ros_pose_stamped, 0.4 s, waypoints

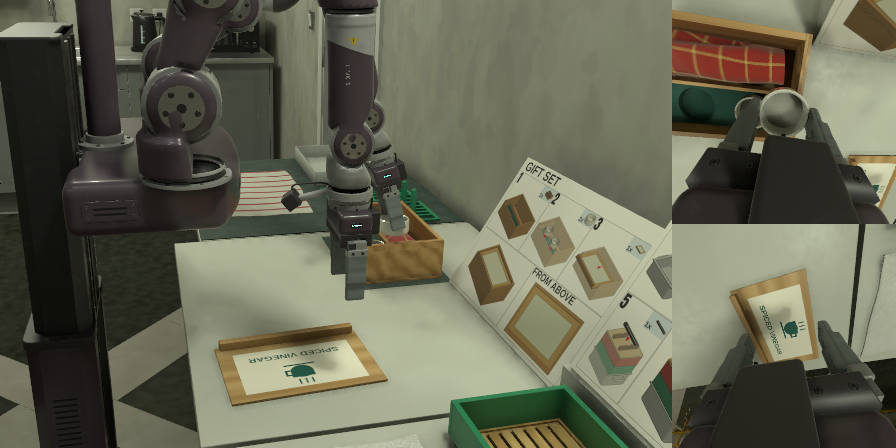R 300 -205 1010, 0 0 -100, -1 -100 0, 85. L 482 121 983, 27 -4 -96, -4 -100 3, 61. Base. Camera 30 -1201 1486, 23 91 -35, 97 -24 2
right_pose: {position: {x: 0.3004, y: -0.2048, z: 1.0101}, orientation: {x: -1.000, y: 0.003, z: -0.001, w: 0.001}}
right_gripper: {position: 0.0849}
left_pose: {position: {x: 0.4824, y: 0.1210, z: 0.9827}, orientation: {x: 0.991, y: -0.016, z: 0.134, w: 0.020}}
left_gripper: {position: 0.0610}
base: {forward: 0.0000, left: 0.0000, turn_left: 0.000}

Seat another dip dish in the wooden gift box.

right_pose: {position: {x: 0.2999, y: -0.2040, z: 1.0103}, orientation: {x: -1.000, y: 0.002, z: -0.002, w: 0.001}}
left_pose: {position: {x: 0.4553, y: 0.2706, z: 0.9687}, orientation: {x: 0.985, y: 0.106, z: 0.135, w: -0.012}}
left_gripper: {position: 0.0512}
base: {forward: 0.0002, left: 0.0001, turn_left: 0.000}
